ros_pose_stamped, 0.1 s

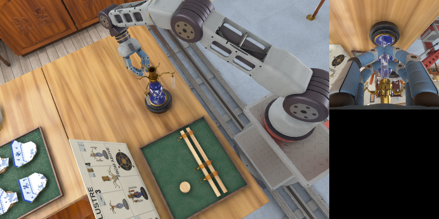R 600 -504 157, -9 59 -80, -99 -16 -1, 0, tips 18 -6 146, 18 7 146, -18 15 147, -18 -14 147. Base. Camera 755 135 1037, -15 -42 -89, -87 48 -8
pose: {position: {x: 0.6002, y: -0.5038, z: 0.1572}, orientation: {x: -0.724, y: 0.614, z: 0.237, w: 0.205}}
gripper: {position: 0.0000}
thumb: {thumb_x: 0.0182, thumb_y: -0.0064, thumb_z: 0.1463}
index: {index_x: 0.0184, index_y: 0.0069, index_z: 0.1463}
middle: {middle_x: -0.0184, middle_y: 0.0154, middle_z: 0.1471}
ring: {ring_x: -0.0184, ring_y: -0.0143, ring_z: 0.1469}
base: {forward: 0.0000, left: 0.0000, turn_left: 0.000}

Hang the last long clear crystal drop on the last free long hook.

pose: {position: {x: 0.6002, y: -0.5038, z: 0.1568}, orientation: {x: -0.724, y: 0.614, z: 0.237, w: 0.205}}
gripper: {position: 0.0205}
thumb: {thumb_x: 0.0182, thumb_y: -0.0201, thumb_z: 0.1463}
index: {index_x: 0.0184, index_y: 0.0196, index_z: 0.1462}
middle: {middle_x: -0.0184, middle_y: 0.0205, middle_z: 0.1461}
ring: {ring_x: -0.0184, ring_y: -0.0203, ring_z: 0.1459}
base: {forward: -0.0001, left: -0.0001, turn_left: 0.000}
